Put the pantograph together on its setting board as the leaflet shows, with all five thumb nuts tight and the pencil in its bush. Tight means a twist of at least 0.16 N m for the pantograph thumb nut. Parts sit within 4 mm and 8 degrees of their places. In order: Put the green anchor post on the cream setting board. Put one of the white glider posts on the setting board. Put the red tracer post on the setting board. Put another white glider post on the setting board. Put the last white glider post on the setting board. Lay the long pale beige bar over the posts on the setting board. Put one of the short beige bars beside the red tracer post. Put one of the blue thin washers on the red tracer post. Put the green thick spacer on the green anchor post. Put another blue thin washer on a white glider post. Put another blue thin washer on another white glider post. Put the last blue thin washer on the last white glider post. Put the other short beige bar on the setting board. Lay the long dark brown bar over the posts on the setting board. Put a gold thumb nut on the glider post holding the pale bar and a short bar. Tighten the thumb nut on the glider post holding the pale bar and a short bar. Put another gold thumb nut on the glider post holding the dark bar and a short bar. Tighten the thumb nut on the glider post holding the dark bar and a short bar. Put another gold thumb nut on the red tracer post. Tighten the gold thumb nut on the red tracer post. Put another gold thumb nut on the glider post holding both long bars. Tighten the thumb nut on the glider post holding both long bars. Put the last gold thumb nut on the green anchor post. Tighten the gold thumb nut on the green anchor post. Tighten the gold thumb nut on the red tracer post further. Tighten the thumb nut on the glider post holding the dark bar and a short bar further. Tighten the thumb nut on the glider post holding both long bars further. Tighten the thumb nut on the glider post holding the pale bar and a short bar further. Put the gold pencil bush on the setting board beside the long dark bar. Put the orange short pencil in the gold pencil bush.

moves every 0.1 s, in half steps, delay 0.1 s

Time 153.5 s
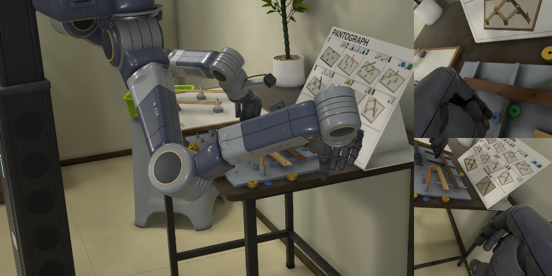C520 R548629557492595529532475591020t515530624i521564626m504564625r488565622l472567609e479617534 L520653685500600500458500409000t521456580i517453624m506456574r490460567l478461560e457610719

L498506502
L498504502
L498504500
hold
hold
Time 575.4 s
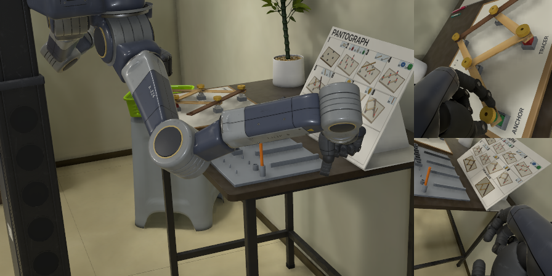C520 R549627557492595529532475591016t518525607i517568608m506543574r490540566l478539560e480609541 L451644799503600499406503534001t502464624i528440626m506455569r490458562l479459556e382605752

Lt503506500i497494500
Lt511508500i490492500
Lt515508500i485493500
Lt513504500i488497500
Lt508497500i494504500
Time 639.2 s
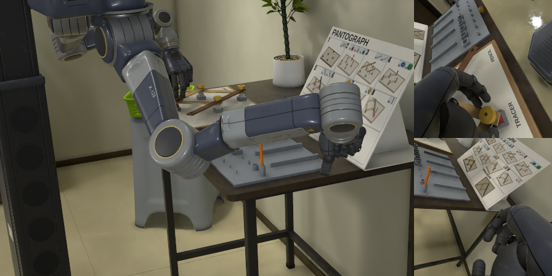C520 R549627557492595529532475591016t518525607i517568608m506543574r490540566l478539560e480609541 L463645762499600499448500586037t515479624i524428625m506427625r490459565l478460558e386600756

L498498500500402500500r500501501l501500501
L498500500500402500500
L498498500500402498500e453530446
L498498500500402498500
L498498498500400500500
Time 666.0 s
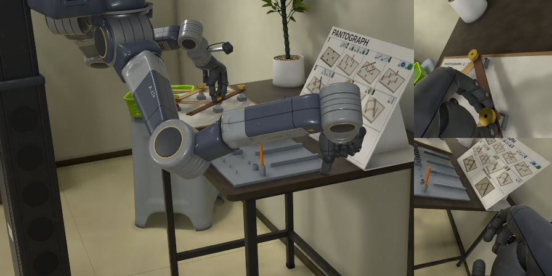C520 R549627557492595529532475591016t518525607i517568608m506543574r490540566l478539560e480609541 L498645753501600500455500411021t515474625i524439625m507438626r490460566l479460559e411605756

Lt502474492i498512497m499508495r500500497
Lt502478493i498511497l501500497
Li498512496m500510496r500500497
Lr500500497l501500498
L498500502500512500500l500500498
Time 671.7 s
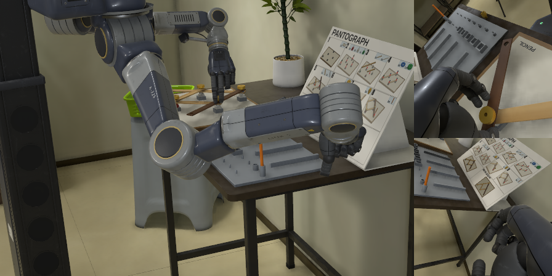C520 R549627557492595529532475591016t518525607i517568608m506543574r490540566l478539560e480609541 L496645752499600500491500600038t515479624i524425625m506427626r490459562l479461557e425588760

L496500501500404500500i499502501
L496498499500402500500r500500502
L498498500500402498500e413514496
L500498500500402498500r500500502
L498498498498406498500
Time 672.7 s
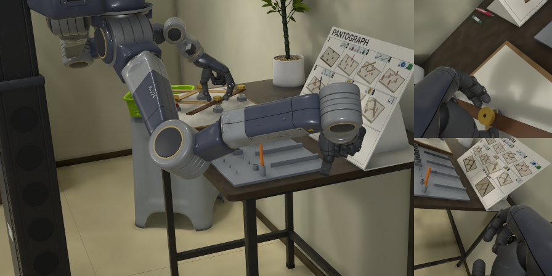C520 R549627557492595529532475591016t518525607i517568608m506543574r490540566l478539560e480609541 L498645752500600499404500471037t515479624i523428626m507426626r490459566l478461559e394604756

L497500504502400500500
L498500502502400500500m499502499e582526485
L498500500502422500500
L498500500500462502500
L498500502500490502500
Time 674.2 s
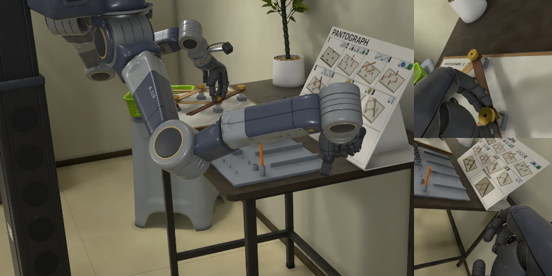C520 R549627557492595529532475591016t518525607i517568608m506543574r490540566l478539560e480609541 L498645753501600500455500411021t515473624i524436625m506436625r490459566l478461559e411613751

Li500504500
Lt500501500i500504500
Lt500499500i499500500m500501500
Lt501489497i499503498m500506498r500500499
Lt502481495i498507497m499509497r500500497l501500497
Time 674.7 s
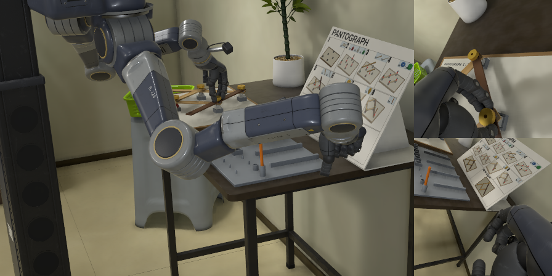C520 R549627557492595529532475591016t518525607i517568608m506543574r490540566l478539560e480609541 L498645753501600500455500411022t515474624i524439625m506435625r490459566l478461559e411613751

L496500499500512500500t501486497i499506498m500506498
L496500501500532500500t501485496i499508498m500507497r500500497
L498500502500548500500t501483495i498510497m500509497r500500497l500500498e457488510
L498500502500552500500t501480494i498511497m499510496l500500498
L498500502500552500500t501477492i498512496m499511496r500500497l500499498
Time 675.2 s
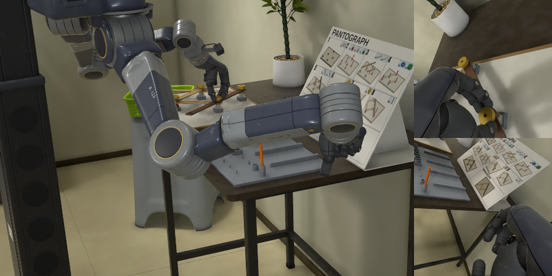C520 R549627557492595529532475591016t518525607i517568608m506543574r490540566l478539560e480609541 L498645753500600500437500422017t516471624i524439625m506438625r490459562l479460556e405612752

L498500502498554498500t500474490i498513495m499511495r500500497l501499498e460482509
L498500502498554498500t500473489i498514494m500512494l500499498
L498498502500554500500t500474490r500499497l500499498
L498500502500554500500
L498500502498554500500
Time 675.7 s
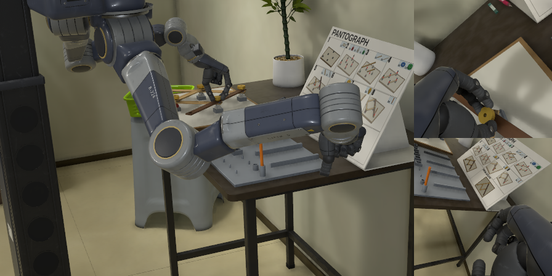C520 R549627557492595529532475591016t518525607i517568608m506543574r490540566l478539560e480609541 L498645752500600500406500467016t516470624i525440625m506438625r491459558l479459552e396607754

L498500502498552500500i497512496r499499499l500499499e492474513
L498500502500552498500
L498498502500554498500
L500498502500554500500t499474490i497513495r500499499
L500500502498554500500
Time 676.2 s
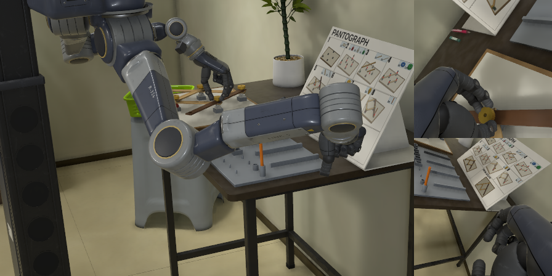C520 R549627557492595529532475591016t518525607i517568608m506543574r490540566l478539560e480609541 L497645752500600499401500516016t516470624i524439625m506438625r490458557l478458551e394601757

L498500502498552500500
L498500502500552500500
L500500502500554500500e539486509
L500500502500554500500
L500500502500554500500
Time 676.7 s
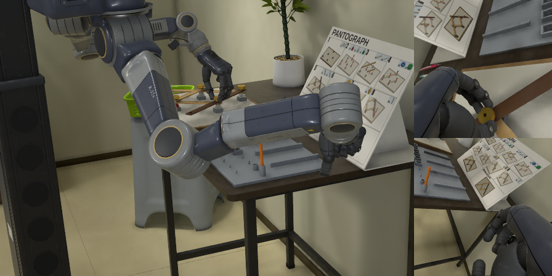C520 R549627557492595529532475591016t518525607i517568608m506543574r490540566l478539560e480609541 L496645752499600499421500561016t516470624i524439625m506438625r490457556l478458551e402599759

L500500502500554500500
L500500502500552500500
L500500500500552500500e554476504
L500500500500554500500
L500500500500554500500
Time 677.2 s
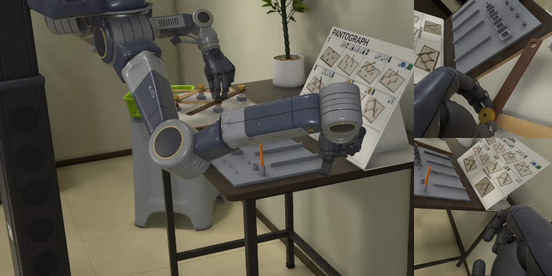C520 R549627557492595529532475591016t518525607i517568608m506543574r490540566l478539560e480609541 L496645752500600499460501591016t516470624i524439625m506438625r490457556l478458551e414595760

L500500500502554500500
L500500500502542500500
L500498500500520502500t498475490
hold
L500500500
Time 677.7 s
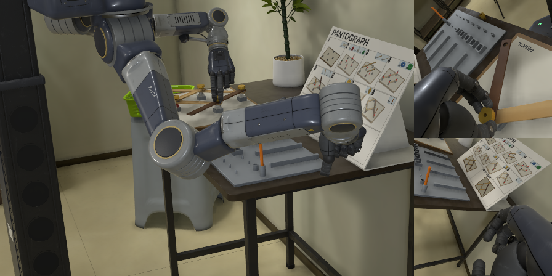C520 R549627557492595529532475591016t518525607i517568608m506543574r490540566l478539560e480609541 L495645752499600499492501600016t516470624i524439625m506438625r490457556l478458551e426591759

hold
Lt499487496i499507498m500506498
Lt501500500i500501500m500501500
Lt500502500i500498500m500499500
Lt500503500i500497500m500497500
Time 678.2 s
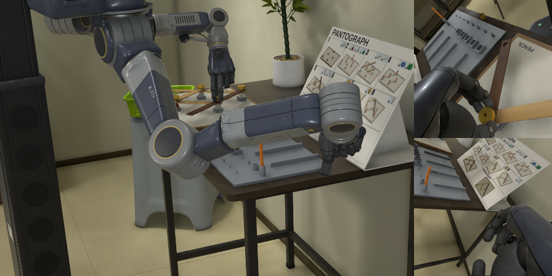C520 R549627557492595529532475591016t518525607i517568608m506543574r490540566l478539560e480609541 L496645752499600499492501600018t516471624i524438625m506437625r490457556l478458551e426591759

Lt499503500i499496500m500496500
Lt499507500i500492500m500492500r500501502l501501502
Li499490500r500503503l501503503
Li500490500r500502506l500501503
Lr500501504l500501505
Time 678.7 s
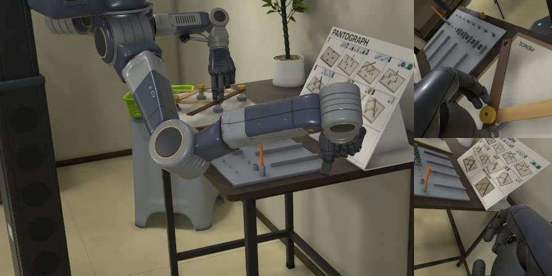C520 R549627557492595529532475591016t518525607i517568608m506543574r490540566l478539560e480609541 L496645752499600499492501600032t515477624i524430625m506430625r490458558l479459553e427591759

Lr500500503l500501504
L498500500500478500500i500501500r500500502l500501504
L498500500502440500500r500500502e435516510
L496500501502412498500i500502500r500500502
L496498501500402498500i500502500r500500502l501500501
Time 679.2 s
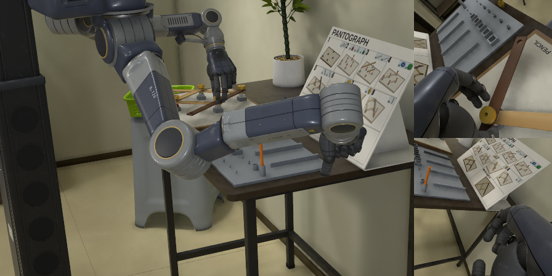C520 R549628557492595529532475591016t518525607i517568608m506543574r490540566l478539560e480609541 L496646752498600500464499593037t515479624i524426625m506428625r490460563l478461559e421593760

L498498502498400498500r500500502e408528493
L498498500498400498500r500500502
L498498498500402500500
L498498498500408500500e455532481
L498498500500410498500
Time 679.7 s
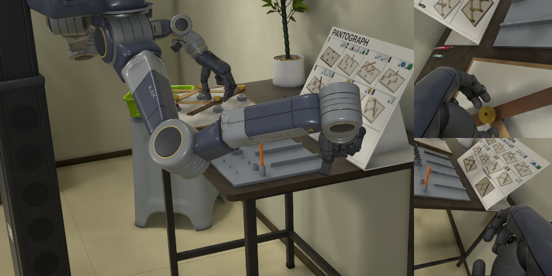C520 R549627557492595529532475591016t518525607i517568608m506543574r490540566l478539560e480609541 L497645752499600500404499528036t515479624i524428625m506428625r490460566l479461559e397600759

L498498500500410498500
L498500500500408500500
L498502500500406500500
L500500502500402500500
L500500502500400502500
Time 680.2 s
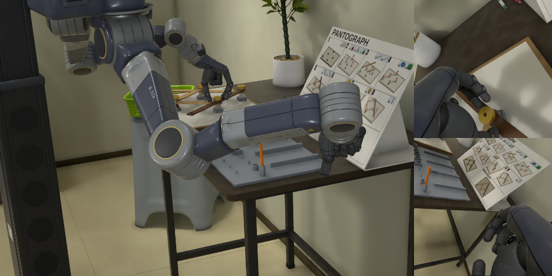C520 R549627557492595529532475591016t518525607i517568608m506543574r490540566l478539560e480609541 L498645753501600499416500446036t515479624i524428625m506428625r490460566l479461559e396609753

L498500500500408502500t500499500
L496500499502444502500
hold
hold
Lt500496500i500504500m500504500
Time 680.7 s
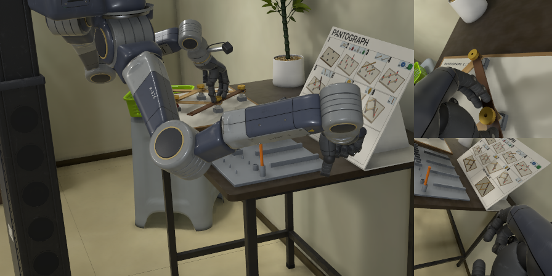C520 R549627557492595529532475591016t518525607i517568608m506543574r490540566l478539560e480609541 L498645753501600500455500411036t515479624i524428625m506428625r490460566l479461559e411615750

L498502502500500500500
Lt500496500i500505500m500504500
L498500500t500497500i500505500m500504500
Lt500497500m500504500
Lt500497500i500505500m500504500
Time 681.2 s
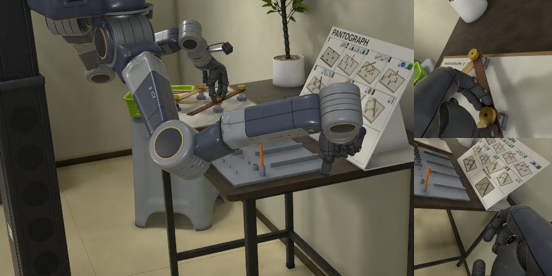C520 R549627557492595529532475591016t518525607i517568608m506543574r490540566l478539560e480609541 L498645753501600500455500411025t515474624i524434625m506434625r490460566l479461559e411615750

Lt500497500i500505500m500504500
Lt500496500i500505500m500504500
Lt500501500i500501500m500502500
Lt501489497i499505498m500504498r500500499l500500499
Lt502478493i498510496m500509496r500500497l500500497
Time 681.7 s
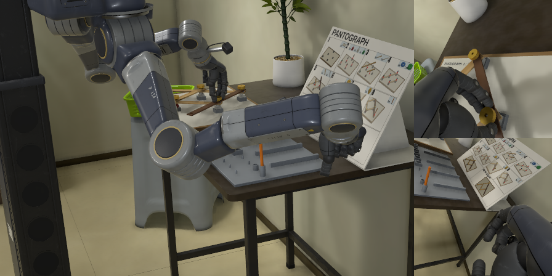C520 R549627557492595529532475591016t518525607i517568608m506543574r490540566l478539560e480609541 L498645753501600500455500411020t515473624i524438626m506437625r490460566l479461559e411615750

L498500500500506500500t503470489i498514495m499512494
L498500502500524500500t503472489r500500497e478490508
L498500502500544500500t503472489i498515495m499513494r500500497l501499498
L498500502500552500500i497515495l501499498
L498500502500552500500r500500497l501499498
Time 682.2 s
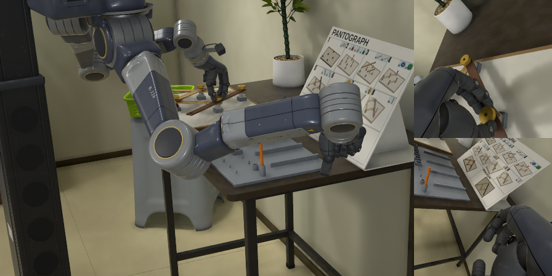C520 R549627557492595529532475591016t518525607i517568608m506543574r490540566l478539560e480609541 L498645753500600500436500423016t516470624i525438625m505439624r490460562l479460556e406613751

L500500500500554500500e459482511
Ri500500499 L498500500498554500500t501472489m501511495r500500497l500500498
L498500500498552500500
L498500500500552498500
L498500500500554500500r499499498l500499498e483472515
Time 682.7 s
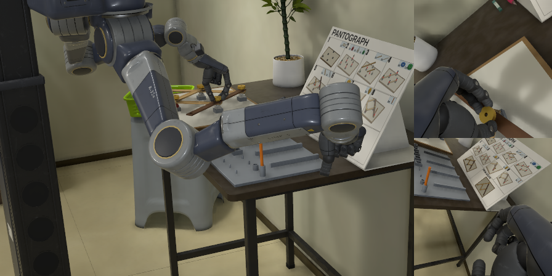C520 R549627557492595529532475591016t518525607i517568608m506543574r490540566l478539560e480609541 L498645753500600499409500458016t516470624i524438625m506439624r491460558l478460553e396609753

L498500500500554500500
L498500500500554500500
L498498500498552500500t501472489r500498499l500499499
L498498500498552500500t500476491i498513495m499509496
L498500500500554498500
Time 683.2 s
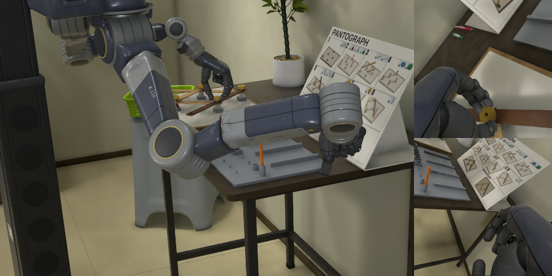C520 R549627557492595529532475591016t518525607i517568607m506543574r490540566l478539560e480609541 L497645752499600499401500511016t516470624i524438625m506439624r490458556l478458551e394603757

L498498500500554498500r500499500
L498498500500554500500e533486510
L498500500500554500500
L498500500500554500500t500475490i497514495m501510496
L498500500500554500500t500474490i497515495
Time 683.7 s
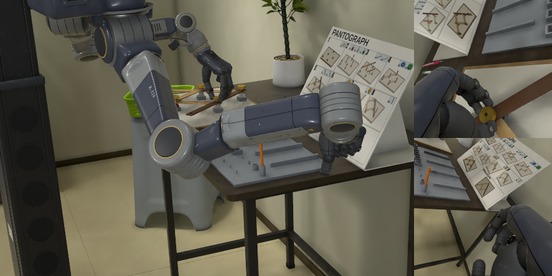C520 R549627557492595529532475591016t518525607i517568607m506543574r490540566l478539560e480609541 L497645752500600499418500558016t516470624i524438625m505439624r490457556l478458551e401600759

L498500500500554500500e547480509
L498500500500554500500t500472489i497516494m499511495
L498500500500554500500
L498500500500552500500
L498498500502550500500
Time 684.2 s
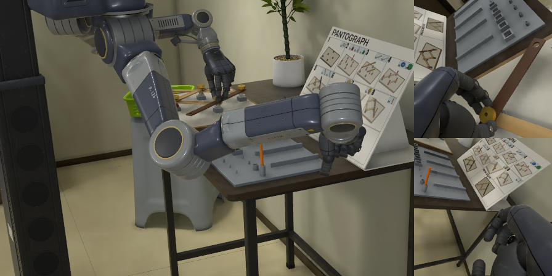C520 R549627557492595529532475591016t518525607i517568607m506543574r490540566l478539560e480609541 L496645752499600499457501590016t516470624i523438625m505439624r490457556l478458551e414596760

L498498500502538500500
L498500500500524500500
L498500500500518500500e521488498
L498498500500518500500
L498500500500494500500t498473489m501510496
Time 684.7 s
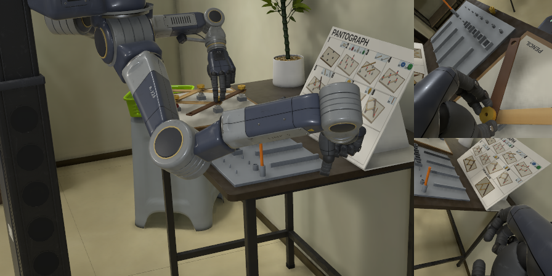C520 R549627557492595529532475591016t518525607i517568607m506543574r490540566l478539560e480609541 L496645752499600500483500599016t517470624i523438625m505440624r490457556l478458551e423593760

hold
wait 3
Lt499483495i499510497m500507498
Lt500497500i500502500m500501500
Lt500501500i500499500m500499500
Lt500502500i499497500m500497500
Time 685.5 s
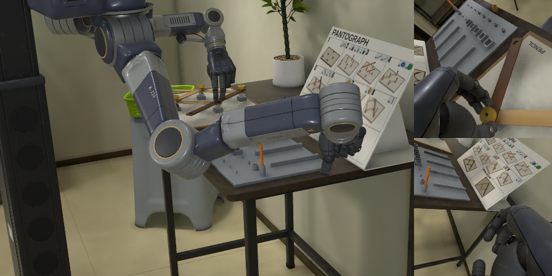C520 R549627557492595529532475591016t518525607i517568607m506543574r490540566l478539560e480609541 L496645752499600499479500598018t516471625i524438626m506439625r490457556l478458551e422593760

Lt499503499i499496499m500496499
Lt499505500i500493500m500493500r500501501l501501501
Lt499507500i500491500m500491500r500502505l502502505
Lt499505500r500503506l501503505
Li500495500l501502504
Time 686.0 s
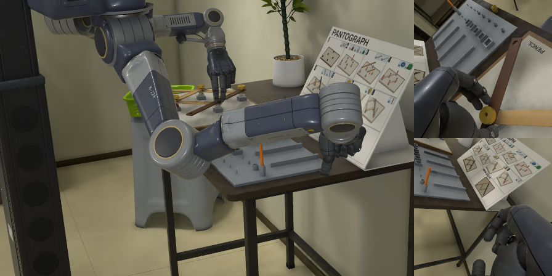C520 R549627557492595529532475591016t518525607i517569607m506543574r490540566l478539560e480609541 L496645752499600499479500598030t516477624i523431625m506431625r490458558l478459552e423593760

Li500497500r500500505l500501504
Li501500500r500500502l500500502
Li500501500r500500502l500500502
Lr500500502l500500502
Lt500499500
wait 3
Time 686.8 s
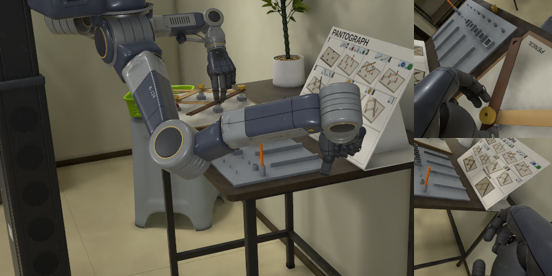C520 R549627557492595529532475591016t518525607i517569607m506543574r490540566l478539560e480609541 L496645752499600499479500598036t515478624i523427625m506427625r490460566l478461560e423593760

L496498499
L496496499
hold
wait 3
L498500500500494500500
L498500500500464500500
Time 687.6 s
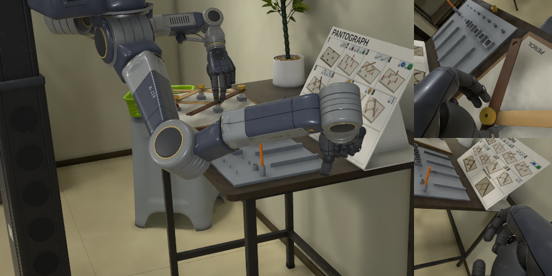C520 R549627557492595529532475591016t518525607i517569607m506543574r490540566l478539560e480609541 L496645752499600499479500598036t515478624i523427625m506427625r490460566l478461560e422593760

L498500500500432498500
L496498501500418498500
L496498501500416500500e422526494
L498498500500414500500
L500498498500420498500
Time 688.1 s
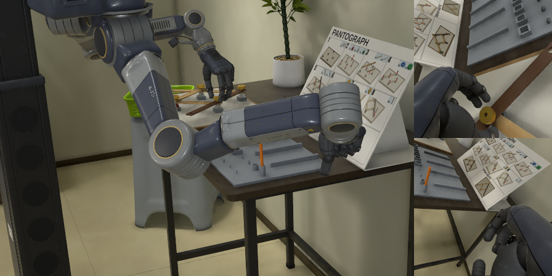C520 R549627557492595529532475591016t518525607i517569607m506543574r490540566l478539560e480609541 L496645752499600500435500576036t515478624i523427625m506427625r490460566l478461560e406600759

L500498498498450498500e467508494
hold
hold
Lt500497500i500504500m500504500
Lt500496500i500505500
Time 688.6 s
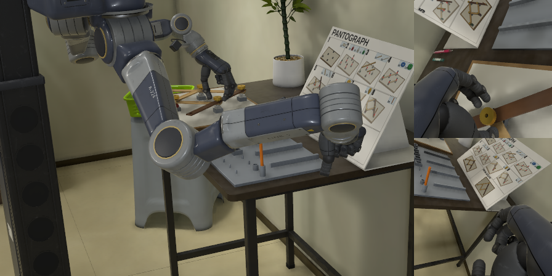C520 R549627557492595529532475591016t518525607i517569607m506543574r490540566l478539560e480609541 L497645752500600499408500539036t515478624i523427625m506427625r490460566l478461560e398602758

Lm500504500
Lt500497500i500505500m500504500
Lt500497500i500505500m500504500
Lt500497500i500505500m500504500
Lt500497500i500505500m500505500
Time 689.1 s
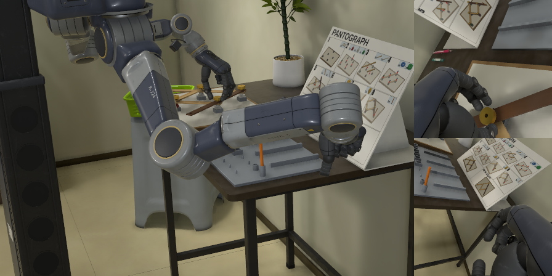C520 R549627557492595529532475591016t518525607i517569607m506543574r490540566l478539560e480609541 L497645752500600499408500539025t515474624i523435625m506434625r490460566l478461560e398602758

Lt500501500i500505500m500504500
Li500501500m500505500
Lt500495499i500503499m500502499
Lt501483496i499508497m500506497r500500498l501499498
Lt502478493i498511496m500508495r500500497
Lt502480494m500509496l501499497
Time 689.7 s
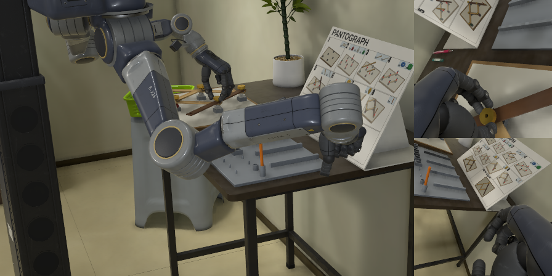C520 R549627557492595529532475591016t518525607i517569607m506543574r490540566l478539560e480609541 L497645752500600499408500539018t515471624i524439625m506438625r491460565l479461559e398602758

L498498500500502500500t501480494i498511496m500510496r500500497
L498498500500512500500r500500497l500500498
L498500500500522500500t501479493i498512496l500500498
L498500500500528500500r499500497l500500498
L496498499500530500500t501475491i498513495m499511495l500499498
